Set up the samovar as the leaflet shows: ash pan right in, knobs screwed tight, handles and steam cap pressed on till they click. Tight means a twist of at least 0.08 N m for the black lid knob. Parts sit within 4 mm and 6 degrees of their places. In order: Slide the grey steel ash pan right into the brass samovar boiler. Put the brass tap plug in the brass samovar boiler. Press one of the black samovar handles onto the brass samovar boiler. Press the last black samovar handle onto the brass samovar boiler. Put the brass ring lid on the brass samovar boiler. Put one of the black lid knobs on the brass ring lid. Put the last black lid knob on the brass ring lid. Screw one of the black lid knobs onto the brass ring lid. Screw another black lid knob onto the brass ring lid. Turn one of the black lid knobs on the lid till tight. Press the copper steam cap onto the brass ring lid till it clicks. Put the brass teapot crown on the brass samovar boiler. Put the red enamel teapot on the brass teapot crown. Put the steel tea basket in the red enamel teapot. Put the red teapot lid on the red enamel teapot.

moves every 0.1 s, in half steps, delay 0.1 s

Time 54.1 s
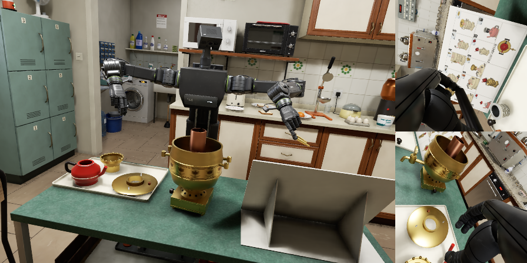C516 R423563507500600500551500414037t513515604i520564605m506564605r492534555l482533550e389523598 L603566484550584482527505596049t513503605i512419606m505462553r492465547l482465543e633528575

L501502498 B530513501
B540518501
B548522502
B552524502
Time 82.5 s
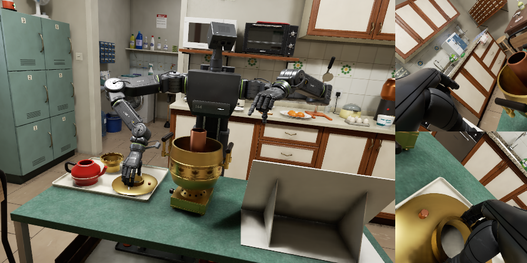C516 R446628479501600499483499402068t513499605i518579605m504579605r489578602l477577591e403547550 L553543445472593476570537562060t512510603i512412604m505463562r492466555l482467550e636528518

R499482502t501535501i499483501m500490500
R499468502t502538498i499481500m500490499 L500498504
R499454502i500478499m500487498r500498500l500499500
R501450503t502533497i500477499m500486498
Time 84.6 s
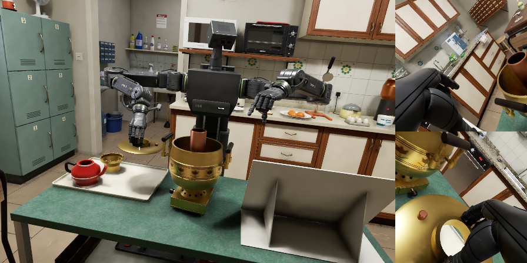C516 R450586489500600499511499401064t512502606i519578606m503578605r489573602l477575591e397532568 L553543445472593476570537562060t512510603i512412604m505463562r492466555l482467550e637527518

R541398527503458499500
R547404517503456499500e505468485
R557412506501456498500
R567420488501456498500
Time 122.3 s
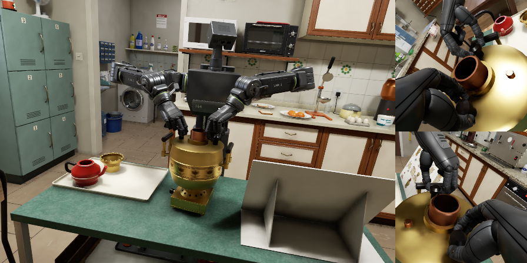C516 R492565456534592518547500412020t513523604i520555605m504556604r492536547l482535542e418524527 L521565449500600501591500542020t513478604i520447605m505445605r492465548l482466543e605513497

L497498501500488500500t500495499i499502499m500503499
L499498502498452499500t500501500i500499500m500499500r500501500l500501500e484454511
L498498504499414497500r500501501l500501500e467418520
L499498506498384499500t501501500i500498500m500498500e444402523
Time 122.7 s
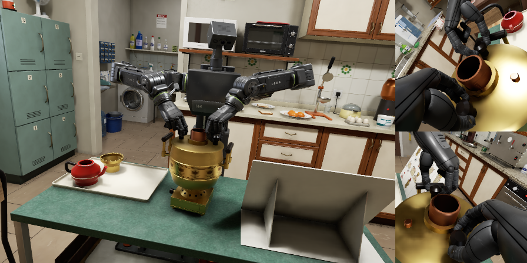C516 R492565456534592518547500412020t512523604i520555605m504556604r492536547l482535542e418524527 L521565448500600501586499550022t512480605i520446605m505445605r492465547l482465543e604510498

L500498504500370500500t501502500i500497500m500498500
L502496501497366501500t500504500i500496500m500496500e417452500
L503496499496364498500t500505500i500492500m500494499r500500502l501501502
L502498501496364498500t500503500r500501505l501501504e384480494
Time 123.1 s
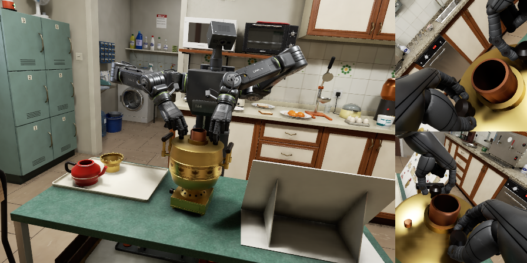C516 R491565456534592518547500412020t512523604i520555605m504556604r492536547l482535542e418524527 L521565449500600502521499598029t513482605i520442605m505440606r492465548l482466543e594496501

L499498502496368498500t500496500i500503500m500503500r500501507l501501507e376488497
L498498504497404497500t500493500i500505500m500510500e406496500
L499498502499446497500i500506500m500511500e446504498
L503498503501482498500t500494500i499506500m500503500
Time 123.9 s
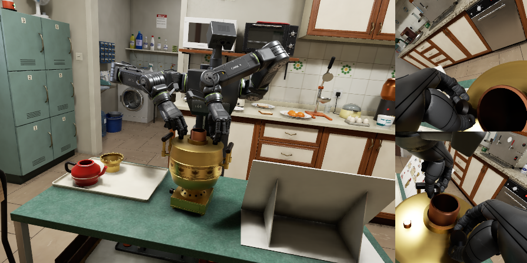C516 R491565456534592518547500412020t512523604i520555605m504556604r492536547l482535542e418524527 L521565448500600500462500592021t513478605i520445605m505443605r492466555l483467550e575493500

L505498504500634500500t500487496r500500497e613524502
L503498503501636503500t499485496i499506499m499508497l500500498e610542499
L504498502501636503500t499484495i499507498m499509496r500500498
L502498501501634503500r500500498l500500498
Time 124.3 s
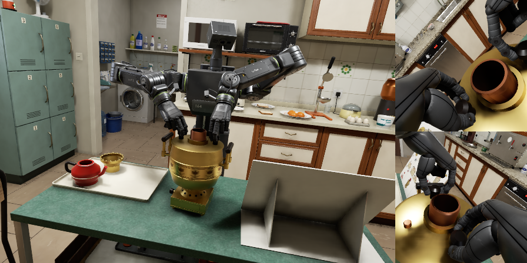C516 R491565456534592518547500412020t512523604i520555605m504556604r492536547l482535542e418524527 L521565449501600501529499596019t514477604i520446605m505444605r492466552l482467548e593496501

L503498499498630504500t499486496i499505498m500508497e559612476
L503498499498594504500t500494499i500502500m500503500r499500500
L503498499498546504500t500501500i500499500m500499500r500500501l500500501
L502498501499478502500t500501500i500498500m500499500
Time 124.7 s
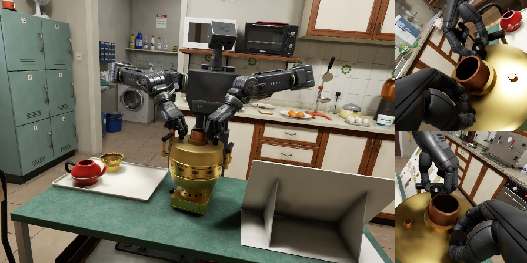C516 R492565456534592518547500412020t512523604i520555605m504556604r492536547l482535542e418524527 L521565449501600500588499547019t514477604i520447605m505444606r492467551l482467546e604511498

L501500503500422500500t499502500i500498500m500498500
L501498503500384500500t500502500i500497500m500498500
L498498504499370502500t500504500i500495500m500496500
L499496502497366501500t499505500i500492500m500494499r500500502l500500501e411436502
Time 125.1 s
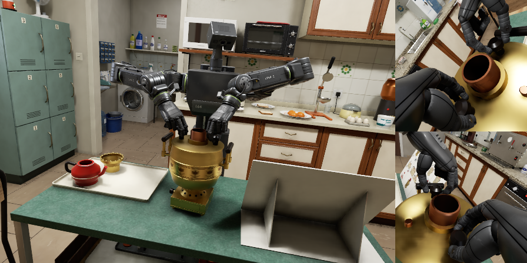C516 R492565456534592518547500412020t512524604i520555605m504556604r492536547l482535542e418524527 L521565449501600501559498581025t514480605i520443605m505440606r492467552l482467547e602505499

L500496500496364500500m501494499r500500503e393452498
L500496500496364498500i500497500m501498500l500500501e382468495
L499498502497366497500t499497500i500501500m500501500r500500502l500500502e375484496
L498496504499400497500t499494500i500508500m500508500l500500502e398490498
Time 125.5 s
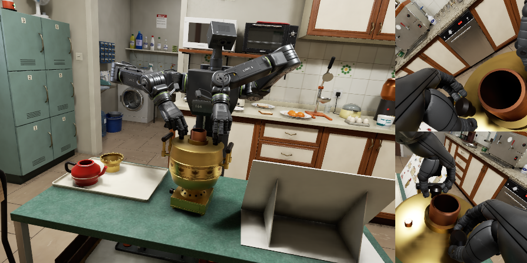C516 R492565456534592518547500412020t512524604i520555605m504556604r492536547l482535542e419524527 L521565448499600501482499598035t513484605i520437605m505435605r492467554l482467548e586496500

L498498505499442497500i500511500m500512500
L500498504t500495500i500505500
L503498503500500500500t500496500i500499500m500499500
L503500503500540500500t500499500i500502500m500502499
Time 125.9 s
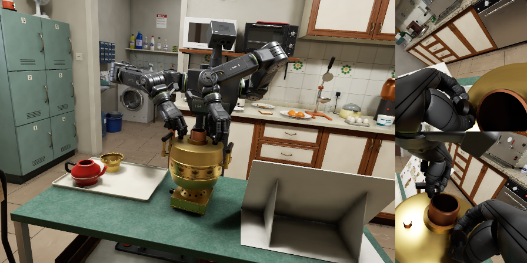C516 R491565456534592518547500412020t511523604i520555605m504556604r492536547l482535542e418524527 L521564449500600500448500586022t512478605i520444605m505443606r492467555l482467550e574494500

L504500502500586500500t501492498i499506499m500506498r500499499l500500499e572502501
L504500502500620500500t501486496i499509498m500510497r500500498l500500498e601510504
Rt502515496m501492497 L504498502500634500500t501482494i499509497m499510496r500500497l501500498e612524504
L504498502502636501500i499507498l501500498e607542500
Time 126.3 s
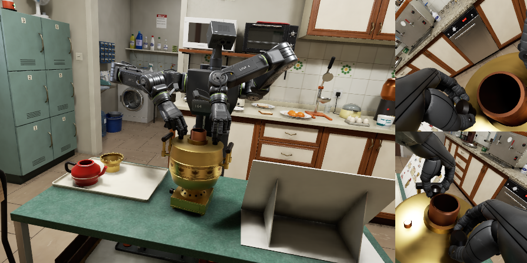C516 R491565456534592518547500412020t511524604i520555605m504556604r492536547l482535542e418524527 L521565449501600500496500600019t514477605i520447605m506444605r492466554l482467549e583494500

L504498502502636501500t500482494i499507498m500510497r500500498l501500498e596558495
L504498502501636503500r500500498l500500498e578576487
L504500500498632504500t500484495m500509497
L503500499498600505500t500493498i499503499m499504498
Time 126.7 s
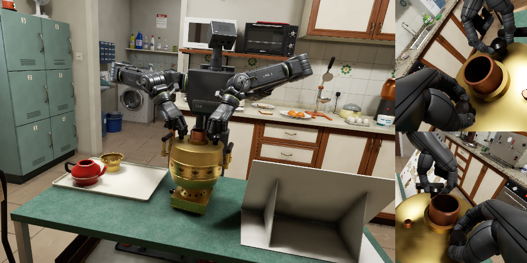C516 R491565456534592518547500412020t512523604i520555605m505556604r492536547l482535542e418524527 L521565449502600501571498571018t513477604i520447605m505444605r492466551l483467546e600502500

L501500498498552504500t501500500i500499500m499500500r500500501l500500501
L500498500499486502500t500501500i500498500m500499500
L499498502500426500500t500501500i500498500m500498500e476436515
L498498504500386500500t499501500i500498500m500497500e451408522
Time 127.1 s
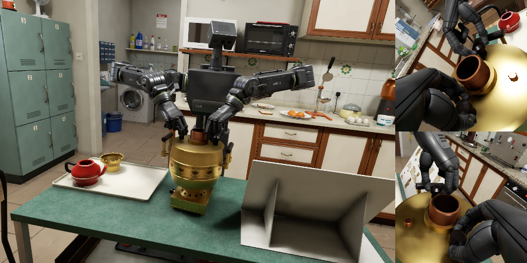C516 R492565456534592518547500412020t512523604i520555605m505556604r492536547l482535542e418524527 L521565448501600500588499548021t515479605i520446605m504444605r492467552l482467547e604511498

L500498504499370502500t500503500i500496500m500496500e426410517
L500498504497366501500t499505500i500493500m500494500r500500502l500500501e410430510
L503498503496364498500m501495500e395452504
L501498503496364498500t499503500i500496500m501498500l500500501e383470498
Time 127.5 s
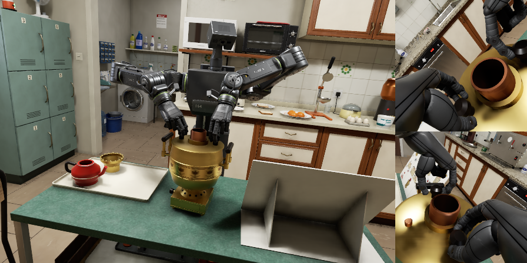C516 R492565456534592518547500412020t513523604i520555605m505556604r492536547l482535542e418524527 L521565449500600501525499597031t514482605i520440605m504438605r492467553l482467547e595496501

L502498501496366498500t499497500i500501500m501501500r499500502l500500502e379488496
L499496502496396498500t499494500i500507500m500508500l500500502
L498498504499438497500i500510500m500511500
Lt500495500i500504500m500506500
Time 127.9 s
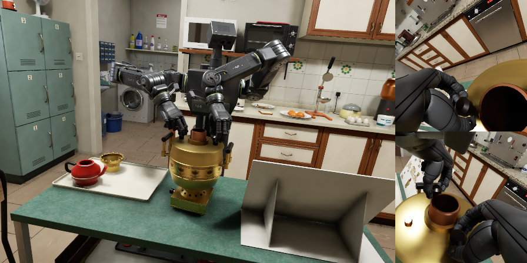C516 R491565456534592518547500412020t513523604i520555605m505556604r492536547l482535542e419524527 L521565448499600500454500589026t512480605i520441605m505440606r491467555l482467549e576492501

L500498504501498498500t500495500i499498500m500500499
L503498503500536500500t501496499i499502499m500504498
L503500503500580500500t501490497i499507498m500508497r500499498l500500499e569500502
L503500503502616501500t501485495i499512497m500512496r500500497l500500498e600508501
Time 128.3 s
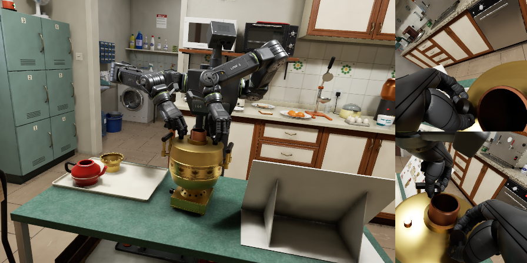C516 R491565456534592518547500412020t512523604i520555605m505556604r492536547l482535542e418524527 L521565449500600500459500591022t513477605i520443605m505442605r491467555l482467550e574493501

L501498503502632501500t501483495l501500498e609522501
L501498503502636501500i499509498r500500498l501499498e608538498
L501498503499636502500r500500498l501499498e597558493
Rt503516495 L501498503499634502500i499507498r500500498e584582485
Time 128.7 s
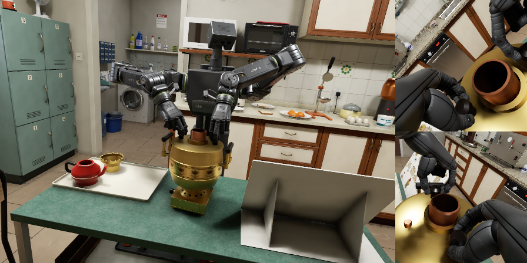C516 R491565456534592518547500412020t512523604i520555605m505556604r492536547l482535542e418524527 L521565449501600501536498593019t512477604i520446605m506444605r491466552l482466547e592495501

L502498501498632504500t502483494r500500498l500500498e564612474
L503498499500604504500
L502498501500560504500m499509497r500500498l500500498
L501498503499524502500
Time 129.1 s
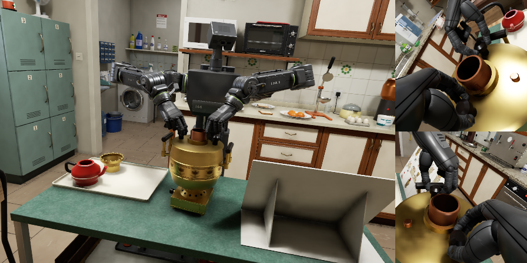C516 R491565456534592518547500412020t513523604i520555605m505556604r492536547l482535542e418524528 L521565448501600501588499547019t512478604i520447605m506445605r492466550l482466545e604511498

hold
Lm500508497r500499499l500499499
hold
L501498503500498500500t501490497i499503499m500505498
Lt500499500i500501500m500501500r500501501l500501500
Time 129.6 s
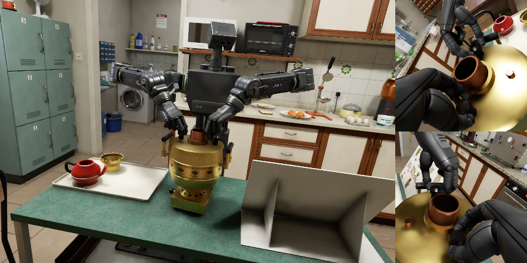C516 R491565456534592518547500412020t513523604i520555605m505556604r492536547l482535542e418524527 L521565448500600500591500542019t513478604i520447605m505445605r492466548l482465543e605514497

L500498504500476500500t500501500i500499500m500499500
L501498503501434498500t500501500i500498500m500498500
L500498504501394498500t500501500i500498500m500498500
L501498503500372500500t500502500i500497500m500498500
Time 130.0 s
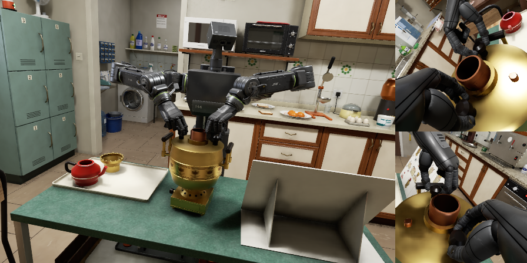C516 R492565456534592518547500412020t513523604i520555605m505556604r492536547l482535542e418524527 L521565449500600501584499555023t512480604i520445605m505443605r492467549l482466544e605510498

L501498503497366501500t500505500i500493500m500494500r500500502l500500502e420428508
L502496501496364498500m500494499l500500503e402444500
L500496500496364498500m500496499r500499504e386460495
L500496500497364497500l501501504e378480494
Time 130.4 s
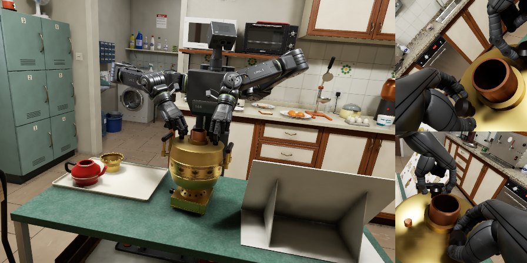C516 R492565456534592518547500412020t513523604i520555605m505556604r492536547l482535542e418524527 L521565449500600502520498598033t512483604i520439605m505437605r492467550l481466545e593497500

L499498502497384497500t500494500i499505500m501506500r500500504l501501504e386488499
L500498504497426497500t500493500i499510500m501511500r500500503e422494502
Lt500492500i500507500m500508500
Lt501495500i500501500m500500499r500499500
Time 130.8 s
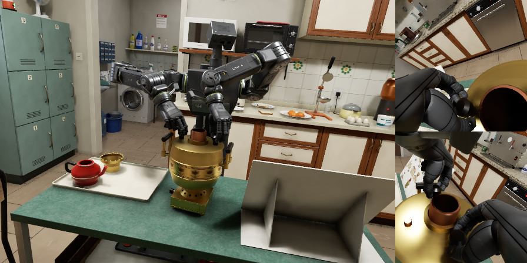C516 R491565456534592518547500412020t513523604i520555605m506556604r492536547l482535542e419524527 L521565448500600500452500588026t512480604i520442605m506441605r492466555l482467550e575494500

L503500503500522500500t501490498i499502499m499501499r500500498l500500498
L501500503500566500500t502484495i499505498m500505497
L502498501502606501500i499507498m500506498r500500498l501500498e591506501
L504498502502628501500t501485495i499509497m500509497r500500498l501500498e608518503
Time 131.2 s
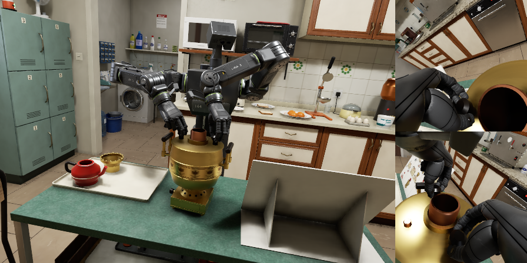C516 R491565456534592518547500412020t513523604i520555605m505556604r492536547l482535542e418524527 L521565449500600500462500592021t513476604i520443605m505442605r492466554l482467549e577493500

L504498502500636500500r500500498e611532502
Rt500516495m500493498 L503498503499638502500i499509498r500500498l500500498e602550497
L503498503499636502500r500500498l500500498
L501498503501634503500m500508498r500500498
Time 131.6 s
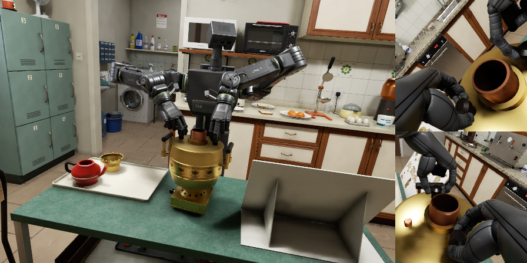C516 R491565456534592518547500412020t513523604i520555605m505556604r492536547l482535542e418524527 L521565449502600501539498592020t513475604i520444604m505443604r492466552l483467547e595498501

L502498501500614504500t501491498i499505499m500505499r500500499
L500498500500572504500t500498500i500500499m500501500r500500501l500500501
L500498500498514504500t500499500i500498500m500498500
L499500502499450502500t500500499i500497500m500497500e484454511
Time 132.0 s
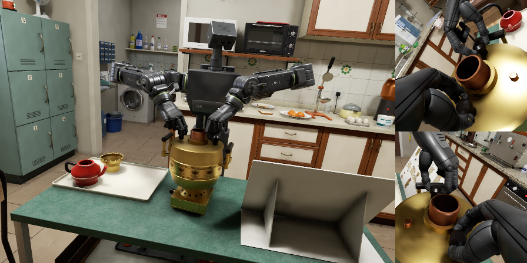C516 R491565456534592518547500412020t513523604i520555605m506556604r492536547l482535542e418524527 L521565449501600501589499546021t513477604i520445605m505443605r492466550l483467545e605511498

L498500504500404500500t500501499i500497500m500497500
L500498504500378500500t500501500i500497500m500497500
L501496503498368499500t500503500i500497500m500497500
L502496501496364498500t500504500r500500501l500500501e398440507
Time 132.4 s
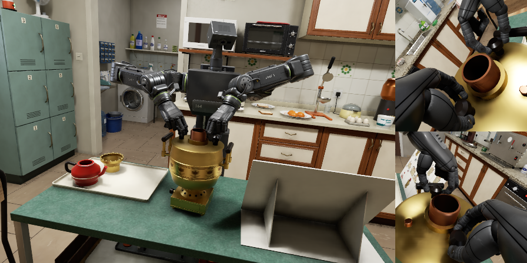C516 R492565456534592518547500412020t512523604i520555605m506556604r492536547l482535542e418524527 L521565449501600501568499573025t512479604i520442605m505440605r492466551l482467546e600501500

L501496498496364498500i500498500e385458503
L500496500496364498500t500503500r500500502l500500501e376476499
L499496502496376498500t501496501i500502501m500503501r500500503l500500503e385494497
L499498502497416497500i500508501m500508501
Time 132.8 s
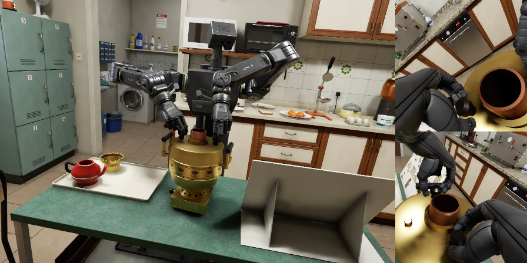C516 R492565456534592518547500412020t512523604i520555605m506556604r492536547l482535542e419524527 L521565449499600502484498599032t512483604i520439605m505438605r492466553l482467547e582492501

L499498502497458497500i500509500m500510500
Lt500495500i500503500m500501500
L503498503498512499500i500501499m500501499
L503498503500556500500t501492498i499504499m500505498
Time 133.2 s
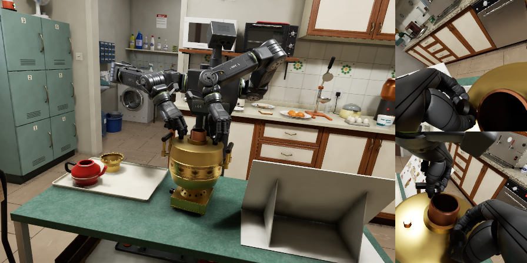C516 R491565456534592518547500412020t512523604i520555605m506556604r492536547l482535542e418524527 L521565448500600500449500586022t513479605i520445606m505443606r492466555l482467550e572492501

L502498501500600500500t501487496i499509498m500509497r500500498l500500498e587502502
L504498502500626500500t501483494i499511497m500511496l501500498e609514501
L503498503499634502500r500500497e614528501
L503498503501636503500t501482494l501500498e607548495
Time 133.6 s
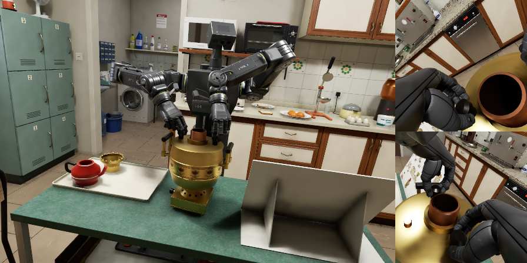C516 R491565456534592518547500412020t512523604i520555605m506556605r492536547l482535542e418524527 L521565448501600501495499600019t513477604i520446605m505444605r492466554l482467548e584492501

L501498503501638503500r500500498e595572488
Rt503516495m499493497 L502498501499638502500r500500498l500500498e580606477
L502498501498622504500t501488497i499505499m500507498l500500499
L503498499500578504500t501497500i500501500m500501500r500500501l500500501
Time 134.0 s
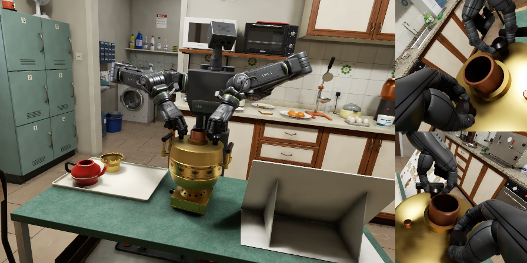C516 R491565456534592518547500412020t512523604i520555605m506556605r492536547l482535542e418524527 L521565449502600501562498578019t512477604i521447605m505444605r492466552l483467547e601503500

L502498501500522504500t500501500i500499500m500499500
L498498504500454500500i500498500m500498500
L498498505500404500500t499501500i500498500m500497500
L498498504500376500500t500502500i500497500m500497500
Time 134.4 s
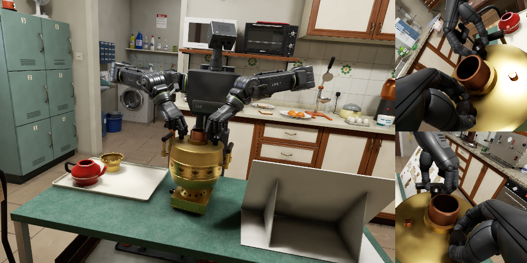C516 R492565456534592518547500412020t513523604i520555605m505556604r492536547l482535542e418524527 L521565448501600501585499553023t512480605i521445605m505443605r492466552l483467547e605510498

L499496502497366501500t500505500i500493500m500494500r500500501l500500501e421422511
L502498501496364498500m500495500r500500502e400438503
L500496500496364498500i499495500l500500502e386456499
L500498500496364498500m500499500e379478496
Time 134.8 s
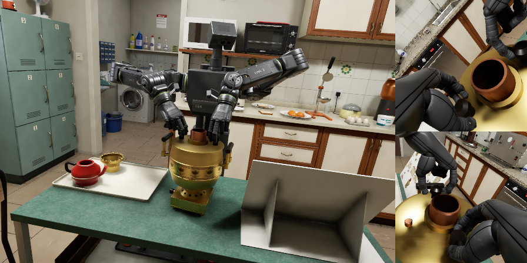C516 R492565456534592518547500412020t513523604i520555605m505556604r492536547l482535542e418524527 L521565449500600502525498597032t512483605i521439605m505437605r492466553l483467548e593497500

L502498501496376498500t500494500i499505500m501505500r499500502l500500502e386494495
L501498503497416497500i500510500m500510500l500500501
L501496503499458497500t500494500i500505500m500511500
L503498503t500495500i500503500m500501500
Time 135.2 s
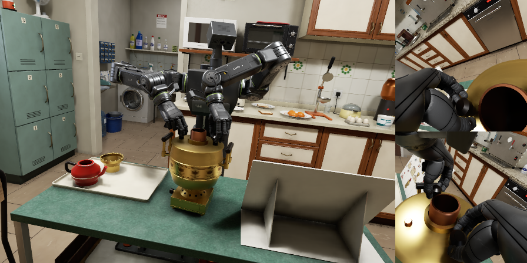C516 R491565456534592518547500412020t513523604i520555605m505556604r492536547l482535542e419524527 L521565448499600500454499589026t512480605i520442605m505440606r491466555l482467550e575494500

Rt501516495m500493498 L503498503498512499500t500498500i500499500
L503500503500558500500t501494498i500504499m500505498r500500499
L503500503500600500500t501489497i499507498m500510497r500500498l500500498e587504502
L503500503500626500500t501488496i499508498m500511497r500500497e608514503
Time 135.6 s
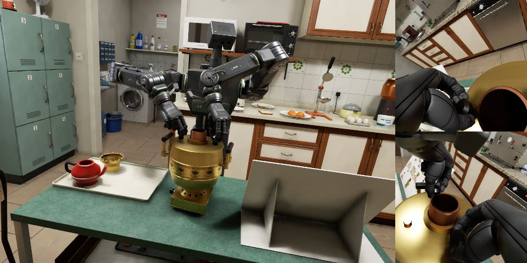C516 R491565456534592518547500412020t513523604i520555605m505556604r492536547l482535542e418524527 L521565448500600500459500591022t513477605i520444605m505442606r491466555l482467550e576494500

L505498504499634502500t500486496i499507498m500509497l501500498e610528503
L503498503501636503500t500484495i499507498m499509496r500500498l501500498e606546499
L503498503501636503500t500483495i499507498m499510496r500500498
L502498501499634502500r500500498l500500498
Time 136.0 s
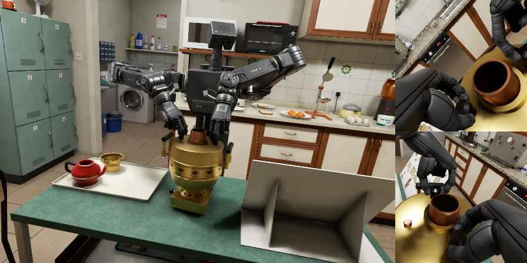C516 R491565456534592518547500412020t513523604i520555605m505556604r492536547l482535542e418524527 L521565449501600501535499594019t513477604i520446605m505444605r491467553l483467548e595497500

L502498501498622504500r500500498l500500498
L502498501498584504500r500500498
L500498500500542504500
Lr500499498l500499498
